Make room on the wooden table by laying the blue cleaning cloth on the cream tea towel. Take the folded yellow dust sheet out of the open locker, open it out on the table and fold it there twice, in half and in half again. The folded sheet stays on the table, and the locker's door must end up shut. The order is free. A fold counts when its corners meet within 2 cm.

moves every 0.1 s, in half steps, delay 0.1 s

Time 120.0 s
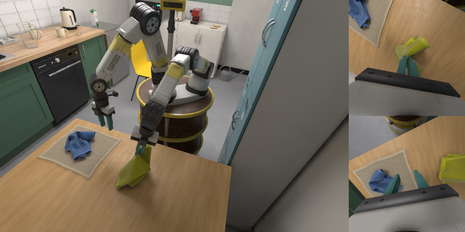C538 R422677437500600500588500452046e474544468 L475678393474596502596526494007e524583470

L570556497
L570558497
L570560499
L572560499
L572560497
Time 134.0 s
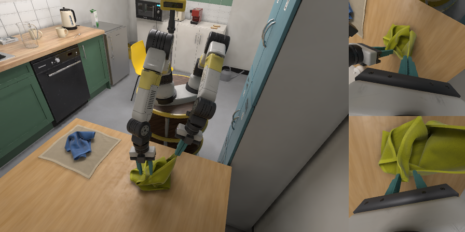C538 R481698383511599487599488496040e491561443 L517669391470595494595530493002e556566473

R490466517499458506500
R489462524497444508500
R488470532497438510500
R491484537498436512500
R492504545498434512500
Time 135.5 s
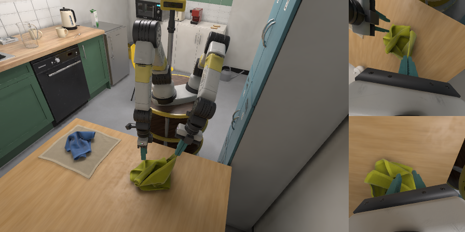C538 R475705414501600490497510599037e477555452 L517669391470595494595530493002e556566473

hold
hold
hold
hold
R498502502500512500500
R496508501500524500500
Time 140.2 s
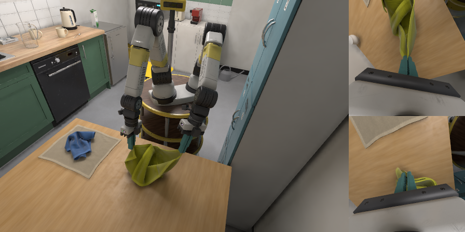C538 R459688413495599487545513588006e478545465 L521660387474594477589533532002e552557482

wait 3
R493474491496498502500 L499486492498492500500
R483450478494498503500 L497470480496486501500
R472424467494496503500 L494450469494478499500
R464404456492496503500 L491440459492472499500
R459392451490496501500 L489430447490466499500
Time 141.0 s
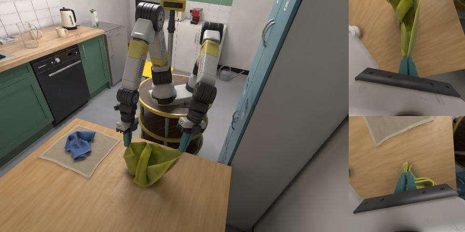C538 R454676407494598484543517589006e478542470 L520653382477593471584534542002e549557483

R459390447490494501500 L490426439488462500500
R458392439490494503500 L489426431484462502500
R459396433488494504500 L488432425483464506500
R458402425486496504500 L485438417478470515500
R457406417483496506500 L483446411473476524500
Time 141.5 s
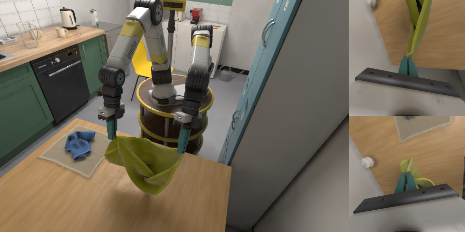C538 R441645388493596473538528588006e475539479 L516632360486586451563545563002e538562480

R460414406479496509500 L484452407469478526500
R461422400477496509500 L484454405469480528500
R460428394477494507500 L484456405469480528500
R460432392477494507500 L486458409469480526500
R463436398477496509500 L488462419473482524500
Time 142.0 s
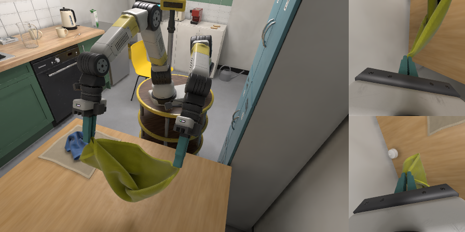C538 R431626363489590457532544584006e474542472 L512622336480568430539571558002e538570473

R468442407479496509500 L491466433476486519500
R475454429483498506500 L493474448482490514500
R484468450486498504500 L496480466485492512500
R493480477 L500488484
hold
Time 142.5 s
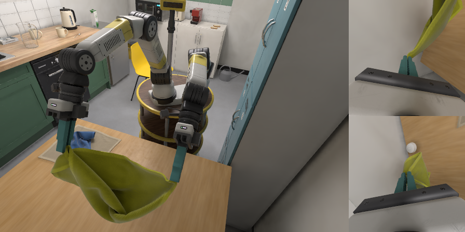C538 R424614342486582445527557577006e471549461 L510615321480552417521585548002e537582465

R500496502
hold
hold
hold
hold
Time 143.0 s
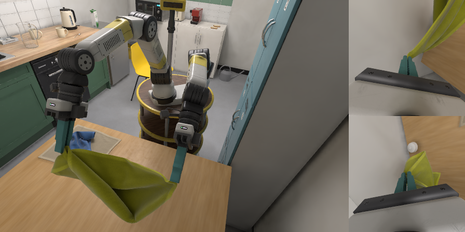C538 R424614342486582444527557577006e471550460 L510615321479552417521585548002e537583465

hold
hold
hold
hold
hold
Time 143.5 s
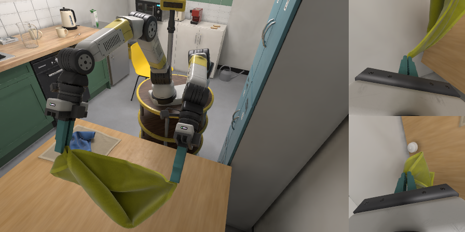C538 R424614342486582444527557577006e471550460 L510615321479552417521585548002e537583465

hold
hold
hold
hold
hold
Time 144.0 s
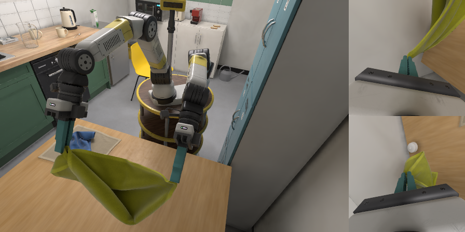C538 R424614342486582444527557577006e471549460 L510615321479552417521585548002e537583465

hold
R508512519501506494500 L496492531505504495500
R517528538504514487500 L490488562511512489500
R525542557505522479500e516486514 L482478597518518482500
R535554568507526473500 L479478620525524477500
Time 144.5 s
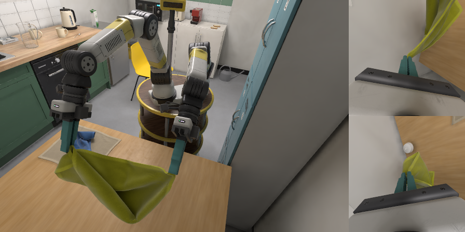C538 R426619347488584447536554576006e472548462 L508614329478558421529581551002e537576469

R540566580510530470500 L477474632529526474500
R541570583512532468500 L475474636531528472500
R543572585512534466500 L476474640532528470500
R541572585514534466500 L478474640532528470500
R540564580512530468500 L481474634531526472500
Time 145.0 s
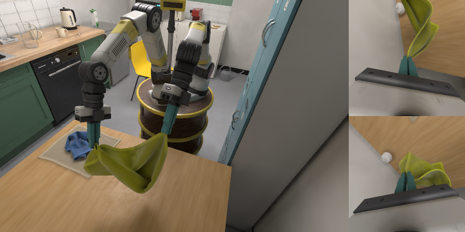C538 R437638368499590457570531564006e474543470 L501607364478581445560555558002e536557486

R535556570511526472500 L483476623529524474500e480482533
R527542553507520479500 L486480599522520479500
R517530538506514483514 L491484570516514486500
R505516524505508491500 L497490537509506493500
R493504511502502498535
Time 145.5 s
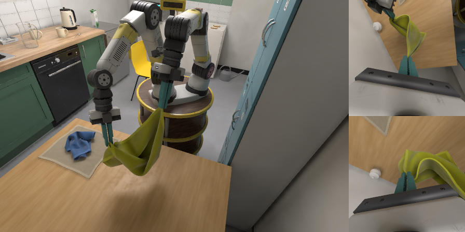C538 R444650383510592463586510550005e473541474 L497602390486593465578532554002e533550497

R487498508
R485496508
hold
R499500506502502498500
R498506514505510491500
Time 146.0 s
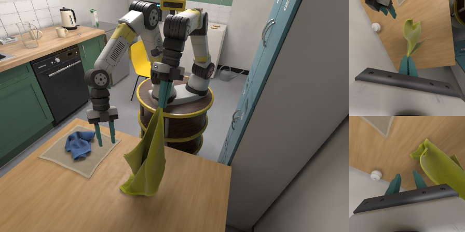C538 R441650384511593464586510550040e472541474 L497602390487593466578531554002e533550497

R491512527508518485500
R487520542515528476500 L501498504500502498500
R485528552520538467500
R481532559521542463500
R482532563521544463500
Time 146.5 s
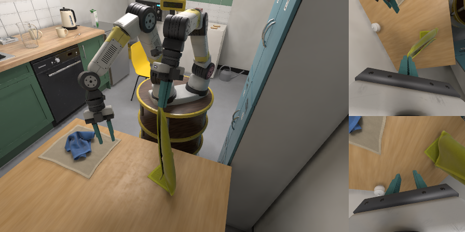C538 R438656393523593472595485526040e469544471 L497602390487593466579530554002e533550496

R482532563523546461500
R484532561523544461500
R483530557521542463500
R484526550520538467500
R489520540517530474500
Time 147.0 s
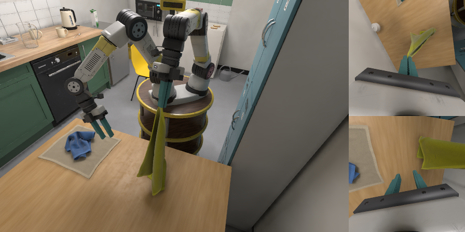C538 R433665409544587477585451481040e460550465 L497602390487593466579530554002e533550496

R494514529512520482500
R496506517505510491500
hold
hold
hold
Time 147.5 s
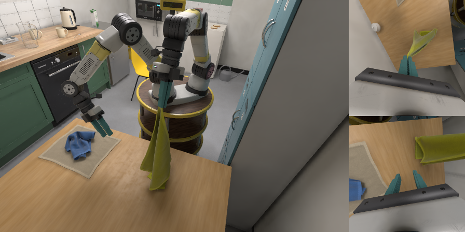C538 R431668414551583477576444466040e455554462 L497602390487593466579530554002e533550496

hold
hold
hold
hold
hold
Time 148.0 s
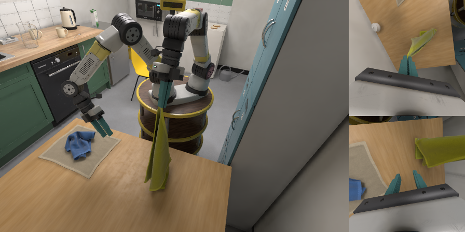C538 R431668414551583477576444467040e455554462 L497602390487593466579530554002e533550496

hold
hold
hold
hold
hold
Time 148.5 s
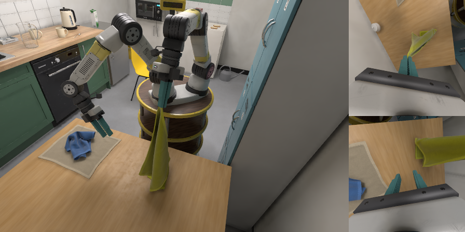C538 R431668414551583477576444467040e455554462 L497602390487593466579530554002e533550496

hold
hold
hold
hold
hold
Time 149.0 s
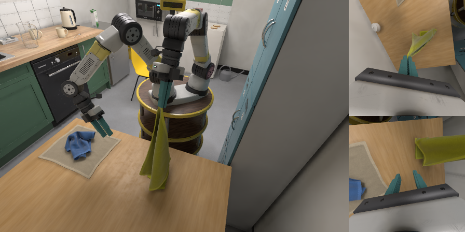C538 R431668414551583477576444467040e455554462 L497602390487593466579530554002e533550496

hold
hold
hold
hold
hold
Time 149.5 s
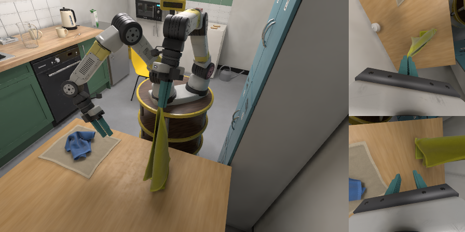C538 R431668414551583477576444467040e455554462 L497602390487593466579530554002e533550496

hold
hold
hold
hold
hold
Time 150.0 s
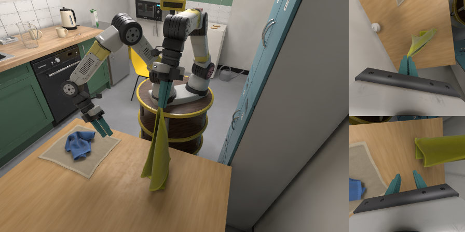C538 R431668414551583477576444467040e455554462 L497602390487593466579530554002e533550496

hold
hold
hold
hold
hold
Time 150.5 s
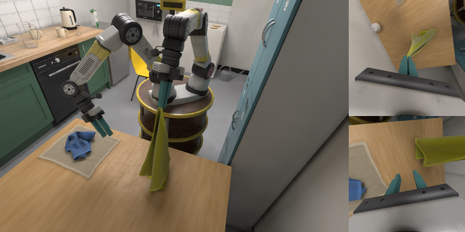C538 R431668414551583477576444467040e455554462 L497602390487593466579530554002e533550496

hold
hold
hold
hold
hold
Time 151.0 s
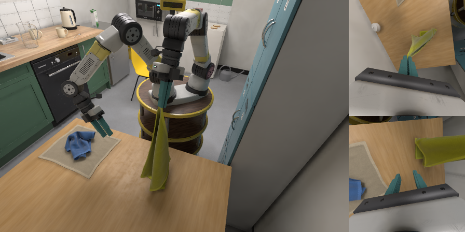C538 R431668414551583477576444467040e455554462 L497602390487593466579530554002e533550496

hold
hold
hold
hold
hold
hold
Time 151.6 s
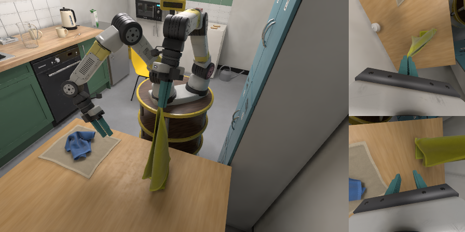C538 R431668414551583477576444467040e455554462 L497602390487593466579530554002e533550496

hold
hold
hold
hold
hold
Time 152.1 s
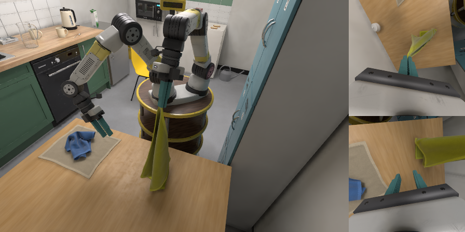C538 R431668414551583477576444467040e455554462 L497602390487593466579530554002e533550496

hold
hold
hold
hold
hold
R509500493494490499500
